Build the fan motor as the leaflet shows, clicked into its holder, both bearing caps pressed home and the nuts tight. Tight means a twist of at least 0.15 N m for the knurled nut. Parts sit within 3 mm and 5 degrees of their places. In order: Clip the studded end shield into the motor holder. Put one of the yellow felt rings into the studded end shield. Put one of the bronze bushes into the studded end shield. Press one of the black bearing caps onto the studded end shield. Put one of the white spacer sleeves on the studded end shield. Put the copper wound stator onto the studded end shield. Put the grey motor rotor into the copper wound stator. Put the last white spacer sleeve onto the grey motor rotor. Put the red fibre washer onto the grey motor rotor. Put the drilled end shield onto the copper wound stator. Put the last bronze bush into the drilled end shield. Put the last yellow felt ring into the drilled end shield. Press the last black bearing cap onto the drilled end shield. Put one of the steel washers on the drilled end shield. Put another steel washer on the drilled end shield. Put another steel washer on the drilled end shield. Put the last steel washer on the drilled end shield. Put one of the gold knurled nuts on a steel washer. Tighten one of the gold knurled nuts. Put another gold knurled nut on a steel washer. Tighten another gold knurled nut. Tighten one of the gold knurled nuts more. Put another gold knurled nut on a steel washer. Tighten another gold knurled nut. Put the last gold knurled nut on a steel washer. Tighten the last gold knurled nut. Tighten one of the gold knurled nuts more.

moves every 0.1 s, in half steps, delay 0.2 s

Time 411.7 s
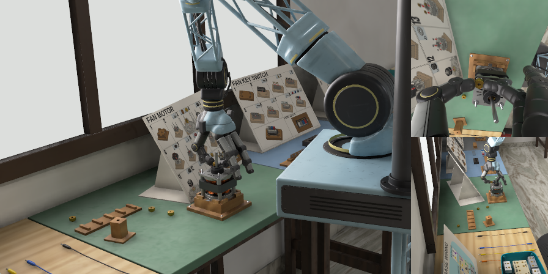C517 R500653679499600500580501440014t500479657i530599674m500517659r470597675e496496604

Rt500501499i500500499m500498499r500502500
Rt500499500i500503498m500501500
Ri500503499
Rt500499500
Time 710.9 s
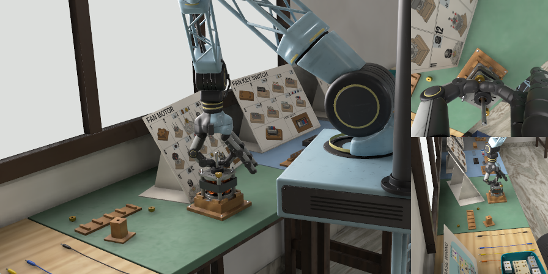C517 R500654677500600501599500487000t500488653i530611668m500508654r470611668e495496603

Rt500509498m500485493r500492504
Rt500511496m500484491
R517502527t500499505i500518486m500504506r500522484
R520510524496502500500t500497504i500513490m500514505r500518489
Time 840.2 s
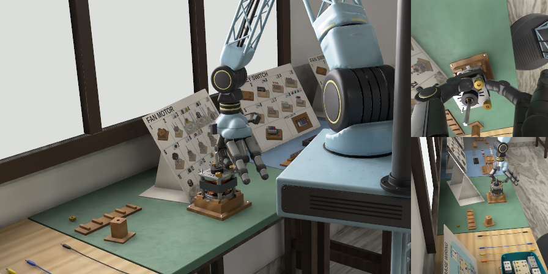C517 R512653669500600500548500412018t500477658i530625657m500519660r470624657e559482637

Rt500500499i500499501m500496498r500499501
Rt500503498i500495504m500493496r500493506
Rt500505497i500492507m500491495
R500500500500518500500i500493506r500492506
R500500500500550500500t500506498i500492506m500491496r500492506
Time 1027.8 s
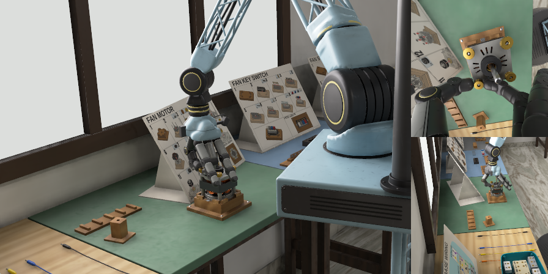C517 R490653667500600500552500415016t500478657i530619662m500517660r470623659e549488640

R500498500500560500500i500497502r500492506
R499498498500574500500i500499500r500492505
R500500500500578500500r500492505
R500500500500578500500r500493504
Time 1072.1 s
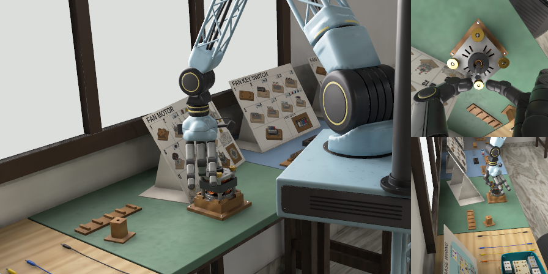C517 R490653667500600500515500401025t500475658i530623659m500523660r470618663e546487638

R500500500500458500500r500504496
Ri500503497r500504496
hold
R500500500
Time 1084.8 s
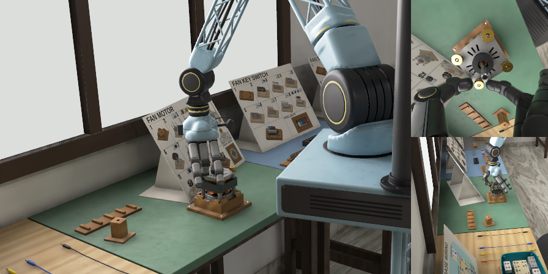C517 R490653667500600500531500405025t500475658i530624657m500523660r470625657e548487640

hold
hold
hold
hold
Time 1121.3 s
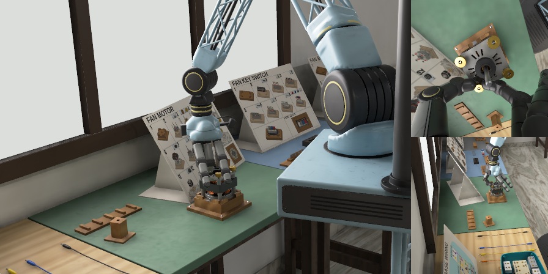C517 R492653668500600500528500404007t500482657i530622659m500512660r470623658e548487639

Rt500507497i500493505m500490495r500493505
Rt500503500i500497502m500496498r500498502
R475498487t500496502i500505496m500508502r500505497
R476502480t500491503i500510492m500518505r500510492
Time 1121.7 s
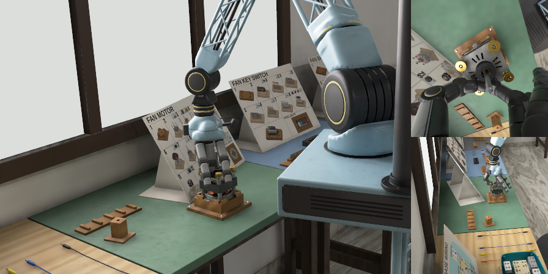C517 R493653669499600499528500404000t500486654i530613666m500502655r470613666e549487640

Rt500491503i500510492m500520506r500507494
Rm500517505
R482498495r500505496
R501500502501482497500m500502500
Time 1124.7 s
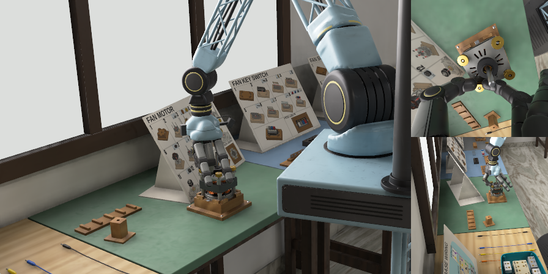C517 R492653668499600500518500402007t500483659i530624657m500514661r470624657e546486638

Rt500505496i500495505m500488494r500496503
Rt500508494i500493506m500483491r500493506
Rt500510495i500493506m500483491r500492506
Rt500508496i500494505m500487493r500494505
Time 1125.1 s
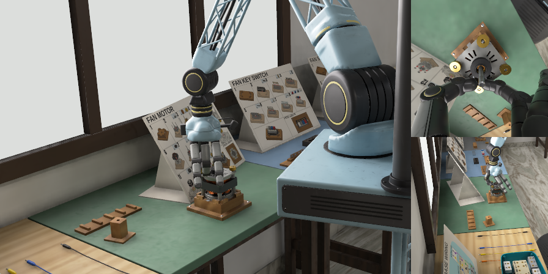C517 R492653667500600500509500400004t500484657i530622659m500511659r470622659e545486637

R474502496t500502499i500499501m500498498r500499501
R473500493t500494502i500504496m500510503r500505496
R473498493t500489504i500507494m500518505r500508493
R472500491t500490503i500507493m500518505r500507494
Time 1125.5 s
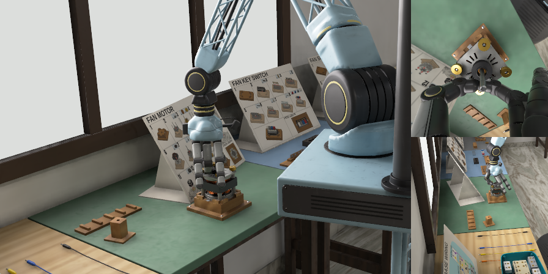C517 R494653668499600500510500400000t500485655i530617663m500506655r470618663e547486637

Ri500505496
R488500499501496497500m500504501
R503500501499478498500
R505500502500458500500
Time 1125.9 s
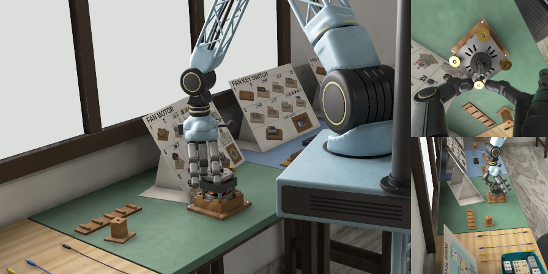C517 R489653667499600500511500401024t500476658i530625657m500522660r470624657e544486637

R503500503500448500500
R500500500500448500500
R500500500500468500500
R499500498500488500500
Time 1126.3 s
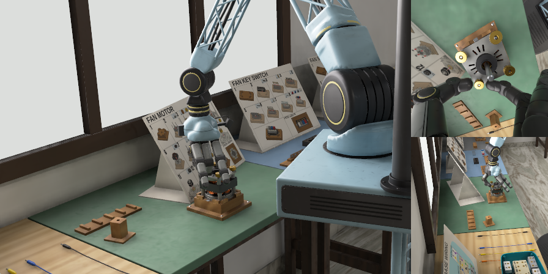C517 R490653667500600500541500409025t500475658i530625657m500523660r470625657e549488640

hold
hold
hold
hold
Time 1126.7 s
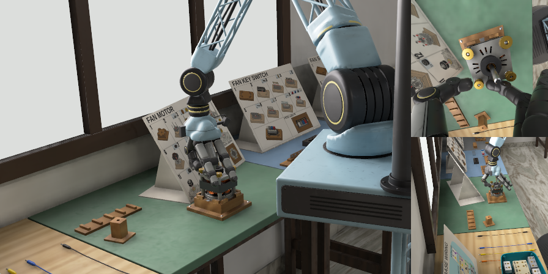C517 R490653667500600500550500413025t500475658i530625657m500523660r470625657e549488641

hold
Rt500506500m500496500
Rt500507500m500495500
Rm500495500
R500502500m500495500
Rt500503500m500495500
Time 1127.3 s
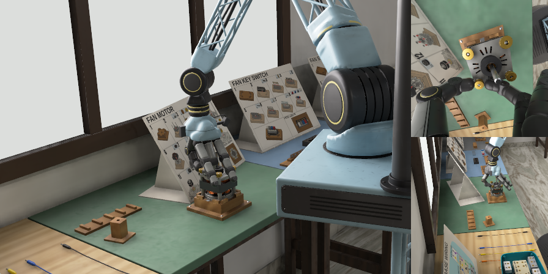C517 R490653667500600500550500413017t500479658i530625657m500519660r470625657e550488641

Rt500503500m500494500
Rt500504499m500494499
Rt500505499m500493499
Rm500493499
hold
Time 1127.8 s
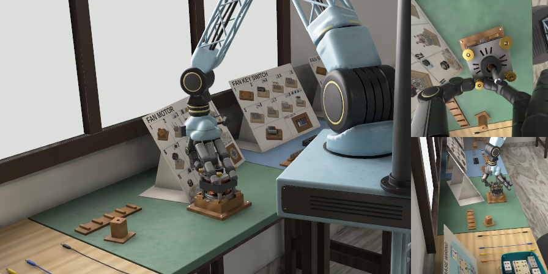C517 R490653668500600500550500413013t500480658i530625657m500517661r470625657e550488641

Rt500504499m500493498
R491506495t500504499m500493498
R490506493500514500500t500505500m500493499
R489506494500536500500m500498499
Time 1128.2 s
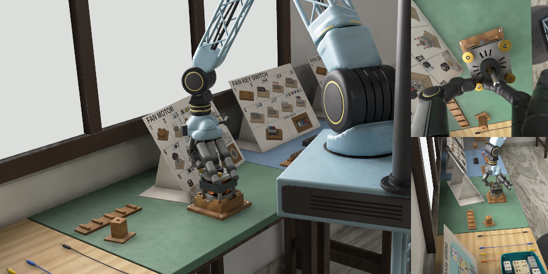C517 R491653668500600500548500412010t500482658i530625657m500515661r470625657e550488641

R488504492500540500500
R486504493502522499500t500505499
Rt500505499m500498499
Rt500501499m500498499
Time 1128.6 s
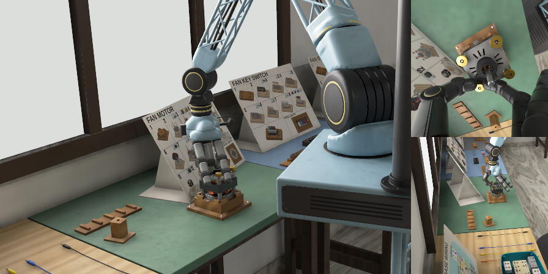C517 R491653668499600500529500404010t500483659i530625657m500516661r470625657e548487639

Rt500504497i500498501m500492496r500497502
R490504493t500508495i500495505m500485492r500493506
Rt500510494i500494505m500483491
R491502495500502500500t500505497i500497503m500491495r500498502
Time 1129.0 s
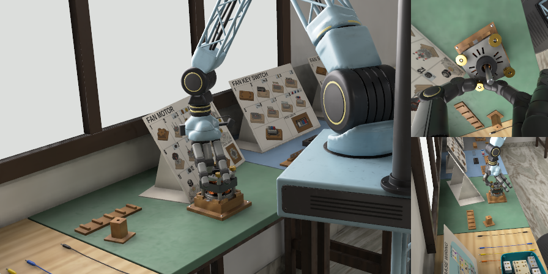C517 R491653668500600500529500404009t500483657i530622659m500515659r470621659e547487639

Rt500496500i500502498m500503500r500503498
R487500495t500490503i500505495m500510503r500506495
R484498494t500491503i500504496m500510503
hold
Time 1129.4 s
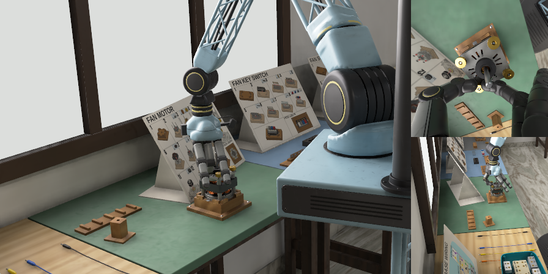C517 R492653668499600500528500404013t500480656i530619662m500517658r470622659e548487639

R497502499501496497500i500505496
R503500501499474498500i500505496
R501500502500456500500i500505496
R501500502500466500500i500502498
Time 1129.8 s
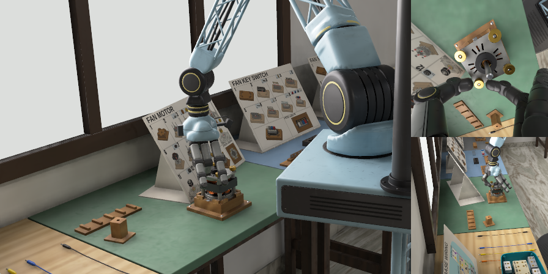C517 R490653667500600500536500407024t500475658i530623659m500523660r470624657e548487639

hold
hold
hold
hold
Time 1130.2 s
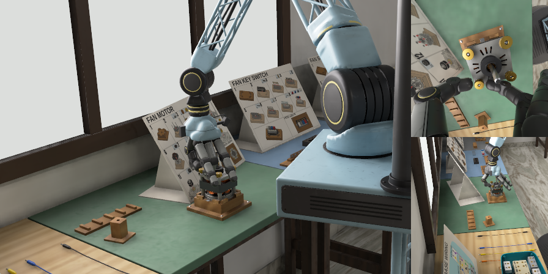C517 R490653667500600500550500413025t500475658i530625657m500523660r470624657e550488641

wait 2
R500486500t500499500m500501500
R499470498
R499454494500502500500
R499450492500506500500
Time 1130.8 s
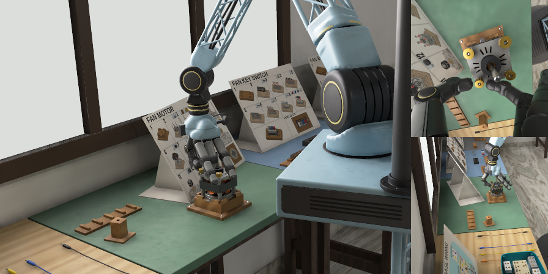C517 R490650667500600500549500413026t500474658i530625657m500523660r470624657e551486639

R496460491500518500500
R492474488500530500500
R491482484500534500500
R492484482498534501500
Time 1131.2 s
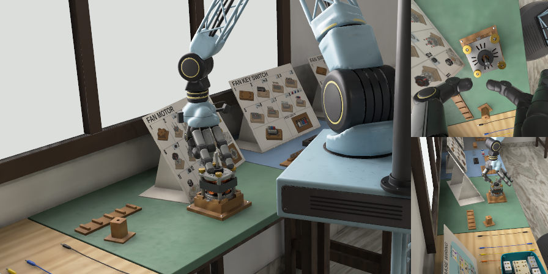C517 R489641665500600501538501407026t500474658i530625657m500524660r470624657e553481633

R492482482498536501500
R492484482500536500500
R495486480499534498500
R498488481499534498500
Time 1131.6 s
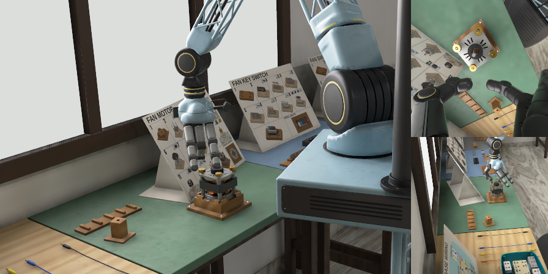C517 R487638661499600500512500401026t500474658i530625657m500524660r470624657e550477628

R503492483500536500500
R506494484500536500500
R509494485500534500500
R511496486500534500500
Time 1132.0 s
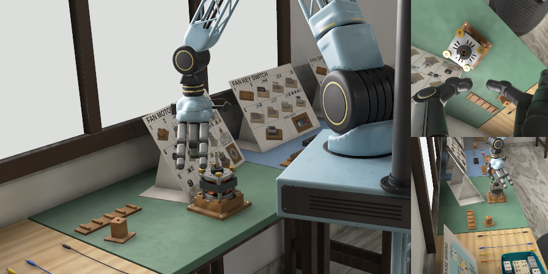C517 R488636657500600500485500401026t500474658i530625657m500524660r470624657e548474622

R515500484500536500500
R515500484500534500500
R518500485500534500500
R516500486500534500500
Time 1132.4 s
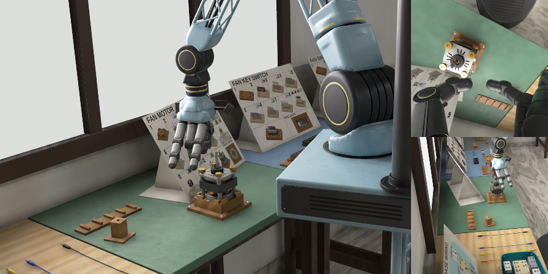C517 R490635654500600501459500409026t500474658i530625657m500524660r470624657e547472617

R516502491500536500500
R516504493499536498500
R518508496499534498500
R518510501500534500500
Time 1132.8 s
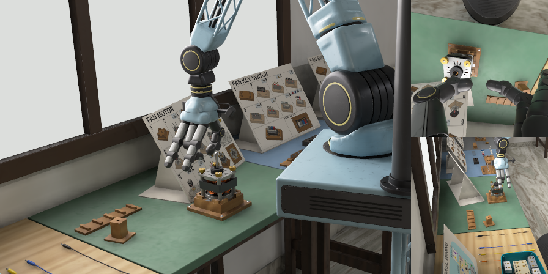C517 R494636652500600501436500423026t500474658i530625657m500524660r470624657e546470614

R518514505500536500500
R520516511500536500500
R519518513500534500500
R519518513500534500500
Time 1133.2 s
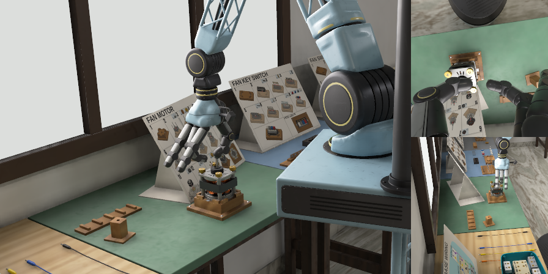C517 R498639653500600500418500443026t500474658i530625657m500524660r470624657e544471614

R517524512500528500500
R514530511500522500500
R509534509500512500500
R503530507
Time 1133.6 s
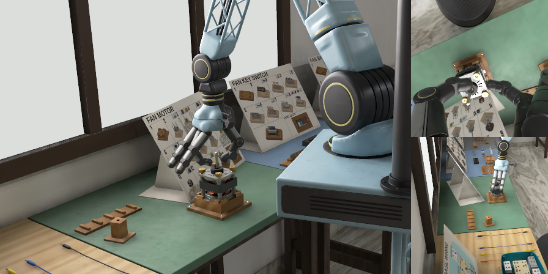C517 R501644656500600500408500462026t500474658i530625657m500524660r470624657e541473617

R502518504
hold
hold
hold
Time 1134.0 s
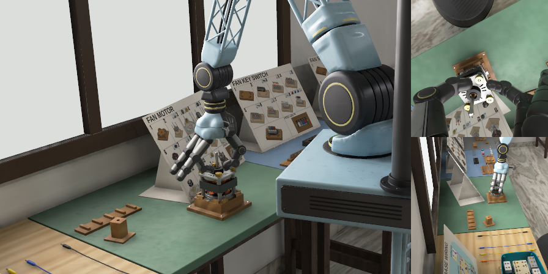C517 R502648657500600500407500463026t500474658i530625657m500524660r470624657e539476620

hold
R498508501t500501500m500499500
R498516501
R498518501
R498514501
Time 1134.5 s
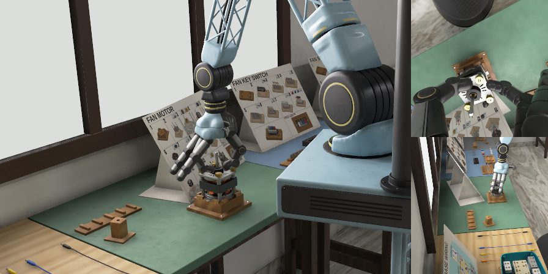C517 R502649657500600500407500463026t500474658i530625657m500523660r470624657e538477621

R498510501
R500508500
R500506500
R500504500
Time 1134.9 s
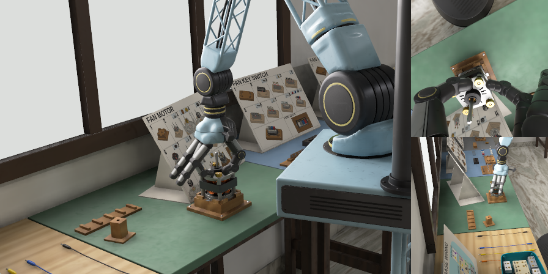C517 R501652657500600500407500463025t500475658i530625657m500523660r470624657e537479622

R500502500
hold
hold
hold
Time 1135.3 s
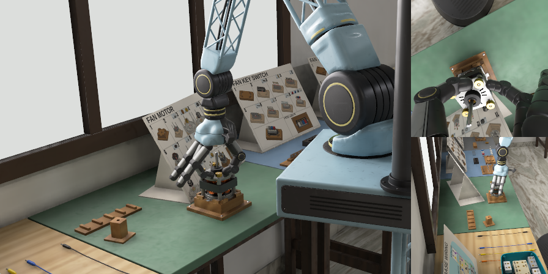C517 R501653657500600500407500463025t500475658i530625657m500523660r470624657e536479623

hold
Rt500503500m500497500
Rt500505500m500495500
Rm500495500
Rt500504500m500495500
Rt500504500m500495500
Rm500495500
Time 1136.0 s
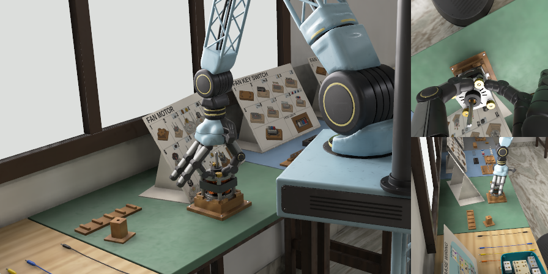C517 R501653657500600500407500463017t500478658i530625657m500518660r470624657e537479623

Rt500504499m500494499
R501504497t500505499m500494499
Rm500494499
Rt500505499m500494499
Rm500493499
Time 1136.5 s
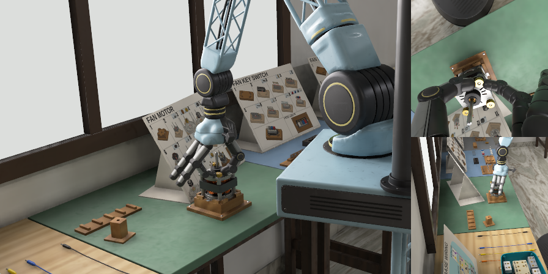C517 R501653657500600500407500463013t500480659i530625657m500516661r470624657e537479623

R502508495t500505499
R503508492500526500500m500493499
R504508489500570500500m500493499
R503506488499574498500t500505499m500497498
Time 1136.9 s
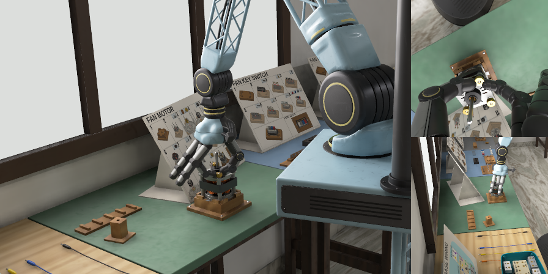C517 R501653658500600500403500477009t500482658i530625657m500514662r470625657e536479623

R503506488499540498500t500502498i500499501m500494496
R500508485t500506496i500495505m500488493r500497503
Rt500509495i500493506m500483491r500493506
Rt500509495i500492507m500484491r500491507
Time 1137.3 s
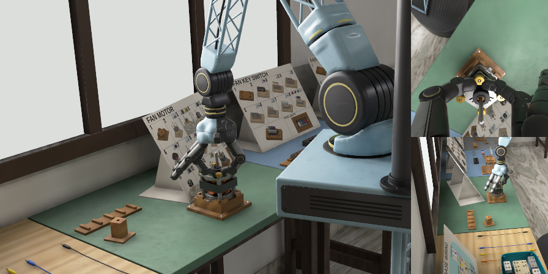C517 R501653659500600500400500504004t500483656i530623659m500510658r470623659e533479621

Rt500508497i500491507m500487493r500492506
Rt500505499i500496503m500491496
R501502478t500501501i500503498m500499500r500503498
Rt500497502i500508493m500505503r500508494
